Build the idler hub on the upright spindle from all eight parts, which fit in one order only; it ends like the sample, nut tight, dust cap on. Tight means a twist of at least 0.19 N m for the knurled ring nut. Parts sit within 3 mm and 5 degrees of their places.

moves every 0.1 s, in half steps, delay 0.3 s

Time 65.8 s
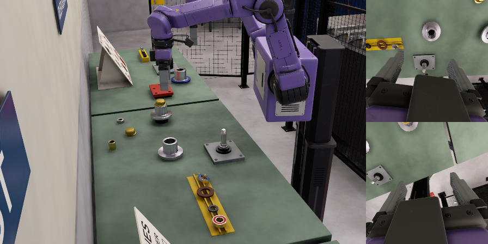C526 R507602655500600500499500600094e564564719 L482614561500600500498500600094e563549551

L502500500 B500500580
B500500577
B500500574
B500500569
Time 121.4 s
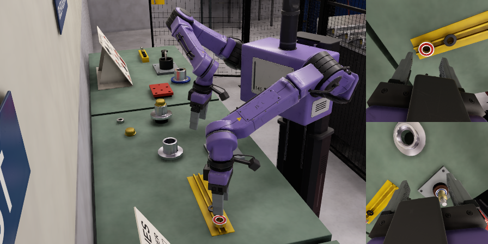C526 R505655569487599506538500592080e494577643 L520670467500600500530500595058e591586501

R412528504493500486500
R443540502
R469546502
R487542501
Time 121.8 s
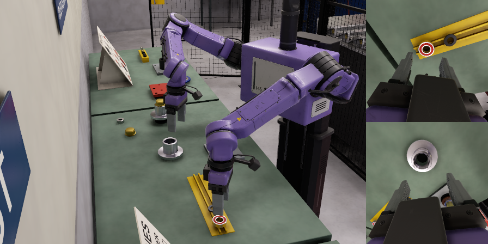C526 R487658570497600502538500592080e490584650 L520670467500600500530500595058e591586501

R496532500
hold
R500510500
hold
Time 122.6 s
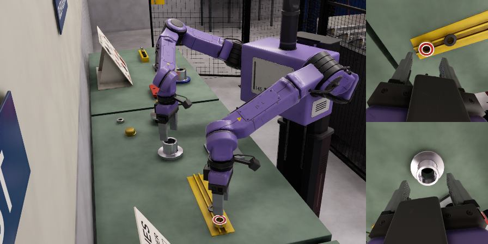C526 R481666570500600500538500592080e487589651 L520670467500600500530500595058e591586501

R499514502
R498522504
R498532504
R498540504
R499546502
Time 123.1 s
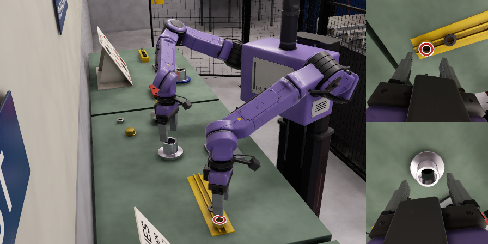C526 R481668570500600500538500592080e487590651 L520670467500600500530500595058e591586501

R499548502
R500542500
R500534500
R500524500
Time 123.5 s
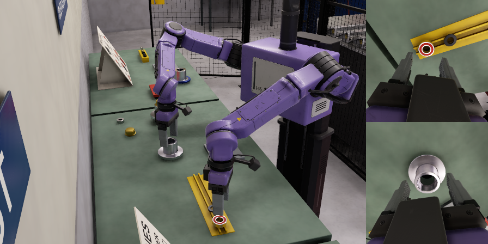C526 R481674571500600500538500592080e486592650 L520670467500600500530500595058e591586501

R500516500
hold
hold
hold
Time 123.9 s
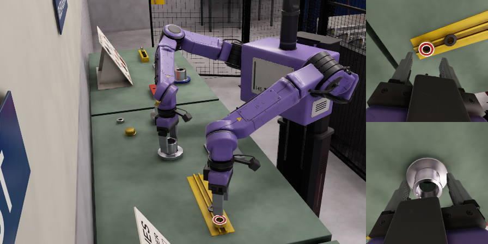C526 R480680571500600500538500592080e485595649 L520670467500600500530500595058e591586501

hold
R502500501500500500460
R502500501500500500460
R500500500500500500460
R500500500500500500490
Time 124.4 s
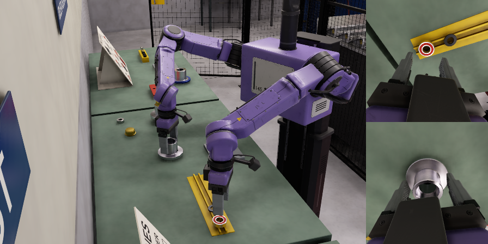C526 R480681571500600500538500592080e485595649 L520670467500600500530500595058e591586501

R500500500500500500490
R500500500500500500490
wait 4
R500496500
R500488500
R500474500
R501456498
R503436499
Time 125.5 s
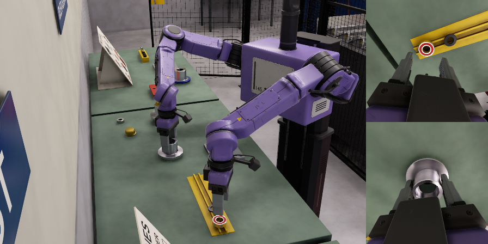C526 R481681571500600500538500592057e485595649 L520670467500600500530500595058e591586501

R504422500500500500490
R505410498498500499490
R510402498498500499490
R527406498
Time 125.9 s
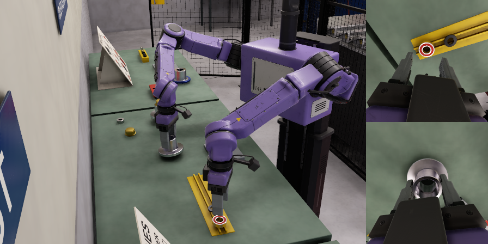C526 R480675571500600501538500593055e485593649 L520670467500600500530500595058e591586501

R546416500
R565428499
R575434497
R580440496
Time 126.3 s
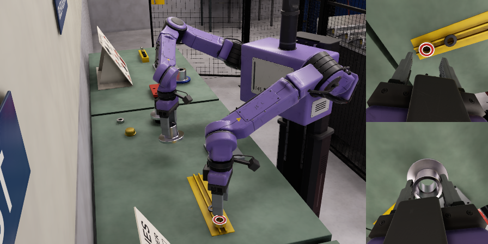C526 R482661570500600500538500592055e488588652 L520670467500600500530500595058e591586501

R584446496
R588460498
R592472497
R597484497
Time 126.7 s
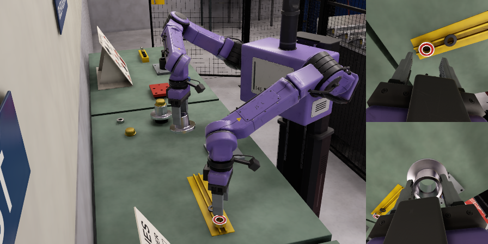C526 R494651570500600500538500593055e490582653 L520670467500600500530500595058e591586501

R598490498
R598492498
R598492500500500500500
R593494500
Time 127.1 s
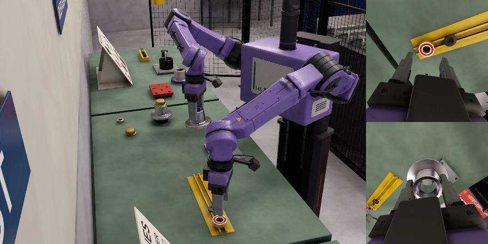C526 R509648569500600500538500592055e492579651 L520670467500600500530500595058e591586501

R584498500
R564506498
R543512501
R524514499
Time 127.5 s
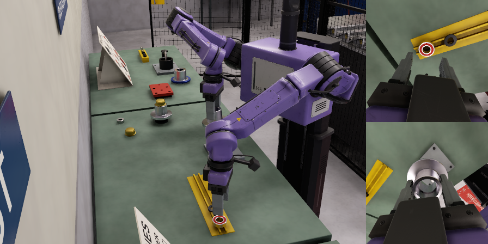C526 R524648569500600500538500592055e494577647 L520670467500600500530500595058e591586501

R513512501
hold
hold
hold
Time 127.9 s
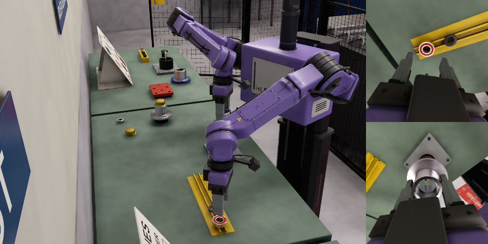C526 R531650569500600500538500592055e495577643 L520670467500600500530500595058e591586501

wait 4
R502494501502500501500
R502496501501500503500
R500498500503500503500
R500498500502500505500
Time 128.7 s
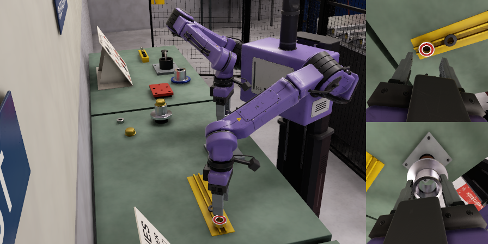C526 R532651569500600500538500592055e495577642 L520670467500600500530500595058e591586501

R500498500502500505500
R500498500502500505500
R502498501502500505500
R502496501502500505500
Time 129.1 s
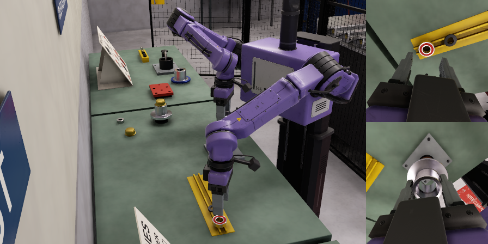C526 R531652569498600502538499592055e495577640 L520670467500600500530500595058e591586501

R502496501502500505500
R502496501502500505500
R502498501502500505500
R502498501502500505500
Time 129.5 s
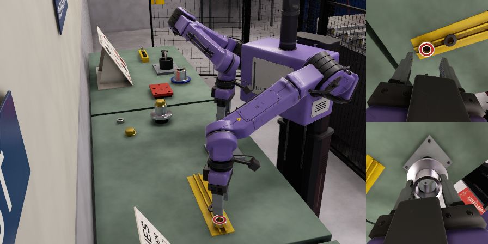C526 R531653569495600503538499592055e496576639 L520670467500600500530500595058e591586501

R502498501502500505500
R500498500502500505500
R500500500502500505500
R500502500502500505500
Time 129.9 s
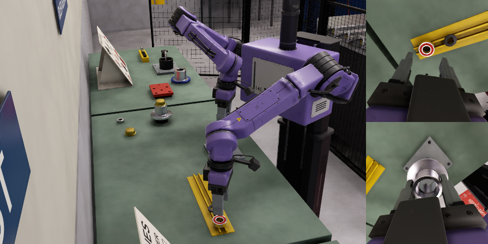C526 R531653569492600504538499592055e497575637 L520670467500600500530500595058e591586501

R502504501
R502506501
R502508501
R502508501
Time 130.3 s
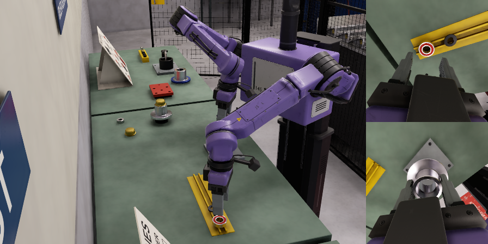C526 R531654569489599506538499592055e498574636 L520670467500600500530500595058e591586501

R502508501
R502508501
R502508501
R502508501
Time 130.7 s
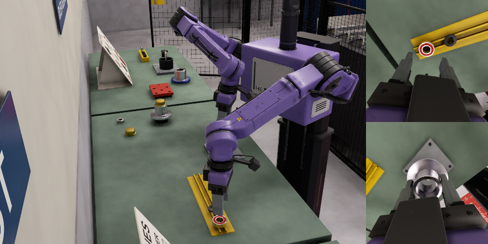C526 R531657569488599506538499592055e498575634 L520670467500600500530500595058e591586501

R502508501
R502510501
R502510501
R502510501
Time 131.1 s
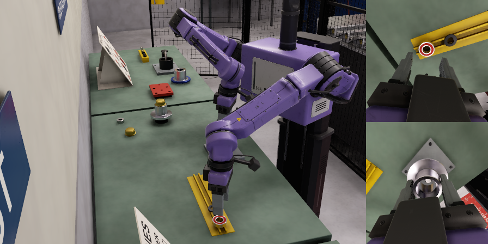C526 R531659568488599506538499592055e498576634 L520670467500600500530500595058e591586501

R502508501
R502508501
R502508501
R502508501
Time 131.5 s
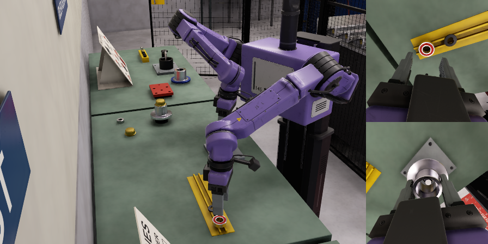C526 R531662569488599506538499592055e497577633 L520670467500600500530500595058e591586501

R502508501
R502508501
R502506501
R502504501
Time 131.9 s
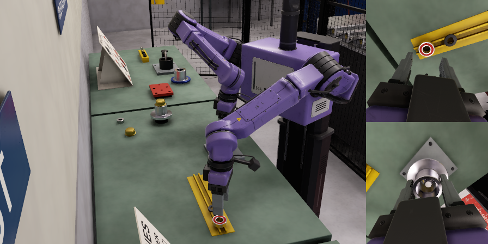C526 R531664568488599506538499592055e497578632 L520670467500600500530500595058e591586501

R500500500
R500498500
hold
hold
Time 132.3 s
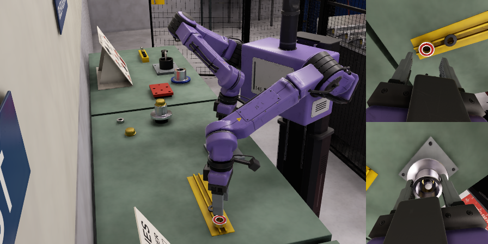C526 R531666568488599506538499592055e497579631 L520670467500600500530500595058e591586501

hold
hold
hold
hold
R503492503
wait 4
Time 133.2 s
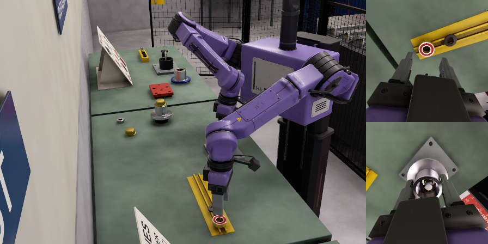C526 R531667568488599506538499592055e496579631 L520670467500600500530500595058e591586501

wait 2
R502496501
hold
R502498501
R502498501
R504500502
R504502502
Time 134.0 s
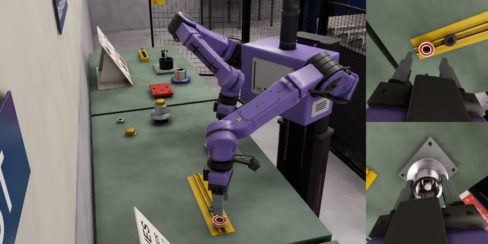C526 R531667569488599506538499592055e496579631 L520670467500600500530500595058e591586501

R502502501
R502502501
R502502501
R503506499
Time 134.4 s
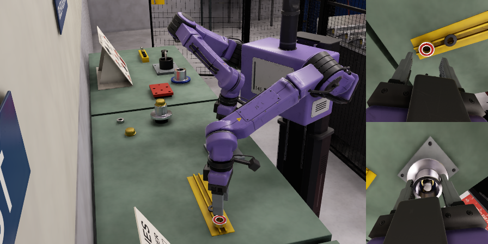C526 R532668569488599506538499592055e496580630 L520670467500600500530500595058e591586501

R503508499
R502510501
R500512500
R500516500
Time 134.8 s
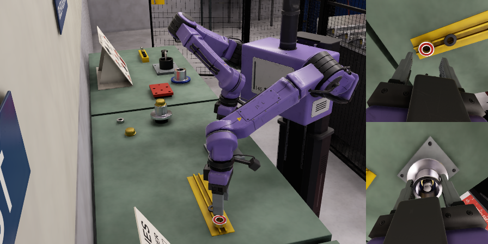C526 R532668569487599506538499592055e497579630 L520670467500600500530500595058e591586501

R500518500
R500494500499500497500
R497492501
hold
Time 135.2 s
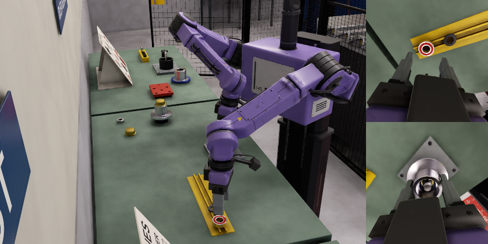C526 R532668569487599506538499592055e497579629 L520670468500600500530500595058e591586501

hold
R503492499499500502500
R503492499
R502492501500500500500
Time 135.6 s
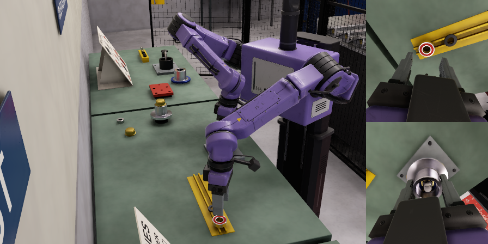C526 R532669569488599506538499592055e496580630 L520670467500600500530500595058e591586501

hold
hold
hold
R502494501499500497500
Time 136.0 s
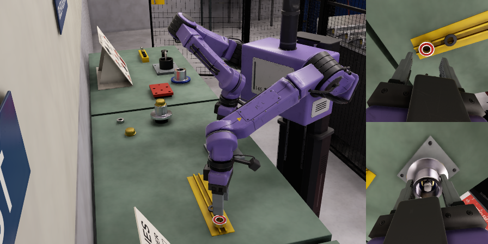C526 R532668569488599506538499592055e496580630 L520670467500600500530500595058e591586501

hold
R502494501499500497500
R502492501499500497500
hold
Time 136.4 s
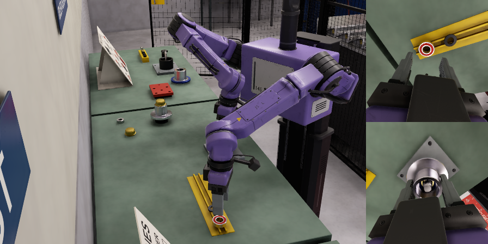C526 R532668569488599506538499592055e496580630 L520670467500600500530500595058e591586501

R502492501499500497500
hold
R502494501499500497500
R502494501499500497500
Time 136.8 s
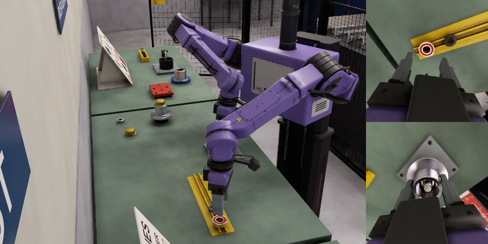C526 R532668569490599505538499592055e496580631 L520670467500600500530500595058e591586501

R502494501497500497500
hold
hold
R502494501499500497500
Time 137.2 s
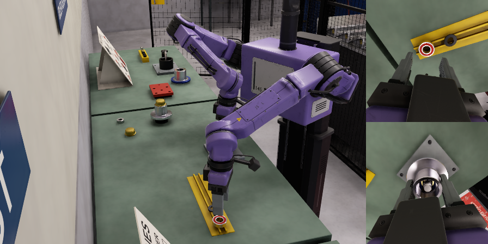C526 R532668569492600505538499592055e495581632 L520670467500600500530500595058e591586501

R502498501
R502500501
R504504502
R504504500
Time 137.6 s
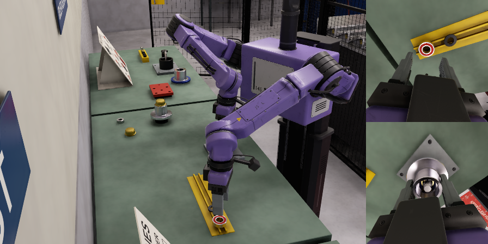C526 R532668569493600504538500592055e494581632 L520670467500600500530500595058e591586501

R504506500
R503492499
R503492499499500497500
hold
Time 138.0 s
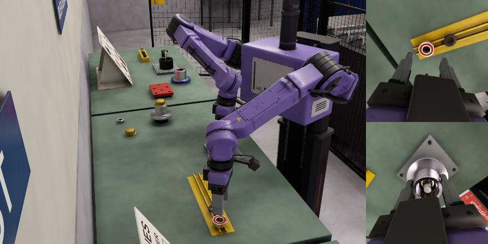C526 R532669569492600504538500592055e495581632 L520670468500600500530500595058e591586501

hold
hold
hold
R504496500
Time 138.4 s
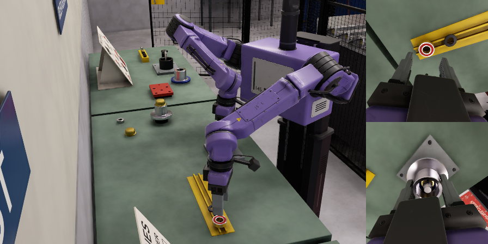C526 R531669569493600504538499592055e494581632 L520670467500600500530500595058e591586501

hold
R504498502
hold
R504500502
hold
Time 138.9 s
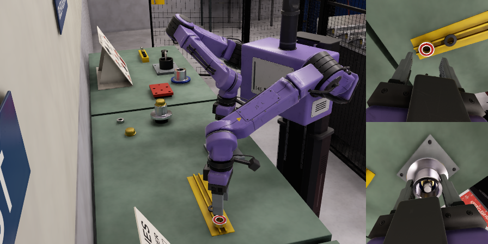C526 R532668569492600504538500592055e494581632 L520670467500600500530500595058e591586501

R503498499
R503498499
R504498502
hold
R504500502
hold
R502500501
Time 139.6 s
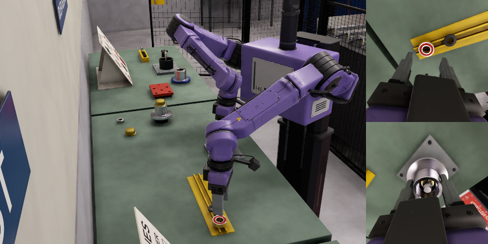C526 R532669569492600504538500592055e495581632 L520670467500600500530500595058e591586501

hold
R504500502
R506498500
hold
R506496500
R504498500
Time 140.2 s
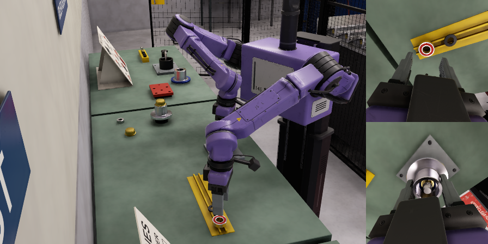C526 R531669569492600503538500592055e494582632 L520670467500600500530500595058e591586501

R503502499498500499500
R503504499
R503504499499500502500
R500506500
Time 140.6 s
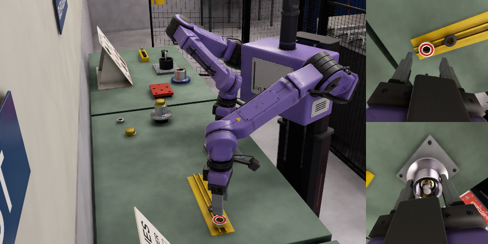C526 R531670569492600503538500592055e494582632 L520670467500600500530500595058e591586501

R500508500
R500510500
hold
R500512500500500500500
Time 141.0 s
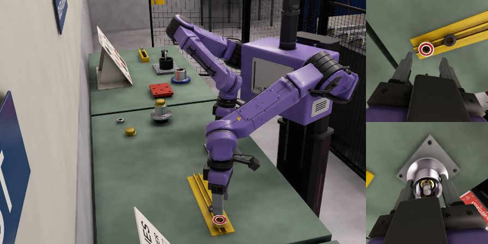C526 R532670569492600503538501592055e494582632 L520670468500600500530500595058e591586501

R499512502501500498500
R499510502
R499510502502500496500
R501494498500500500500
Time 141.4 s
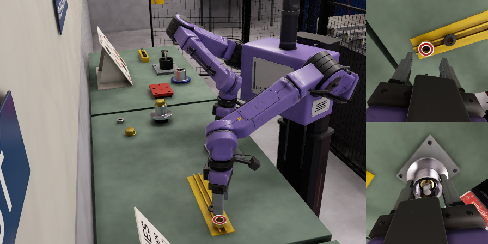C526 R531670569492600503539500592055e494582632 L520670468500600500530500595058e591586501

hold
hold
hold
hold
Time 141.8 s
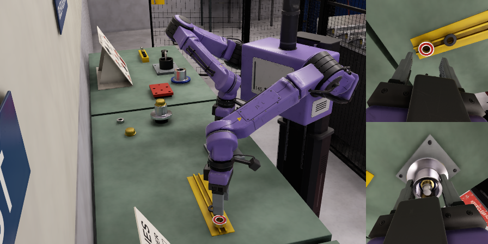C526 R531670569493600503539500592055e494582633 L520670468500600500530500595058e591586501

R501500498499500502517
hold
hold
R499502502
hold
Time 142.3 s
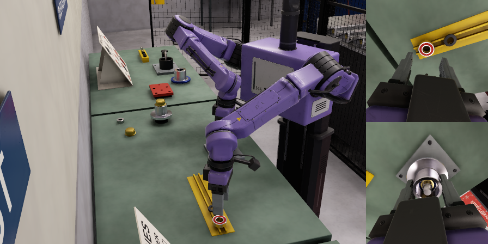C526 R531670569493600503538500592064e494582632 L520670467500600500530500595058e591586501

hold
hold
hold
R500492500
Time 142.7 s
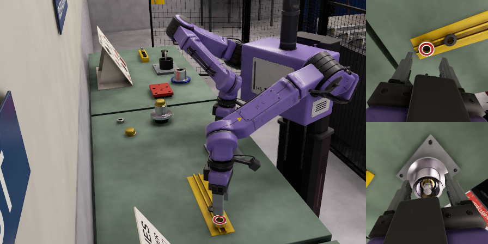C526 R531670569492600503538500592072e494582632 L520670467500600500530500595058e591586501

R500484500
R500464500
R500446500
R499424502
R493412506
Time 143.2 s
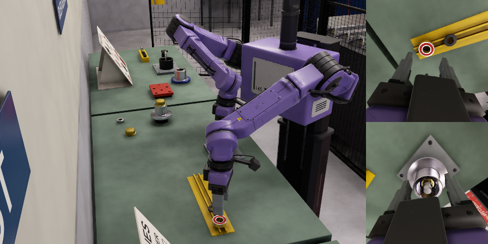C526 R531669569492600503538500592072e494582633 L520670467500600500530500595058e591586501

R469420517501504498500
R439442533501508498500
R409466547499510497500
R390484556499512497500
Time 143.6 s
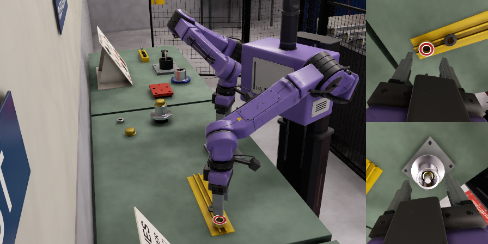C526 R531657569492600503539501592072e495578637 L520670467500600500530500595058e591586501

R381494561499512497500
R378498564499514497483
R378500564499514497500
R377500566501514498500
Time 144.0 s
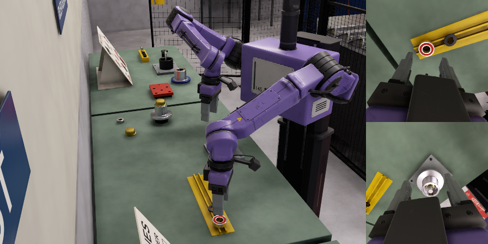C526 R516651576494600502544501590072e494577651 L520670467500600500530500595058e591586501

R379500567501514498500
R379500567501512498500
R380500565501512498500
R378500564501514498500
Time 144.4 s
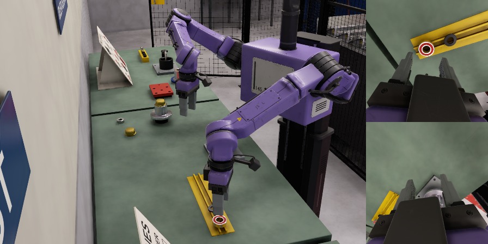C526 R497651586496600501550501586055e492582667 L520670467500600500530500595058e591586501

R376500563499514497500
R375500565498514499500
R375500565500514500500
R377500566500514500500
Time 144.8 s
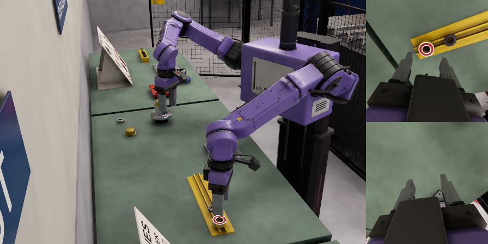C526 R477650597498600501556500583055e493586677 L520670467500600500530500595058e591586501

R382504570501514498500
R390510578500512500500
R398518590500512500500
R406526600502512501500
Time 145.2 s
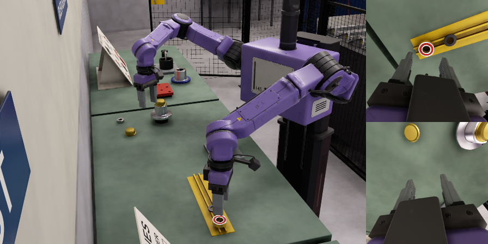C526 R458650607500600500563500578055e494590682 L520670468500600500530500595058e591586501

R410530606502512501500
R414532607502512501500
R415532605501510503500
R418534602501510503500
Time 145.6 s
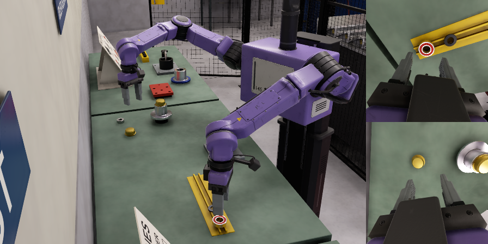C526 R441653621501600500568500574055e494593685 L520670467500600500530500595058e591586501

R428542589501510503500
R445550570502508501500
R464558544
R482560523
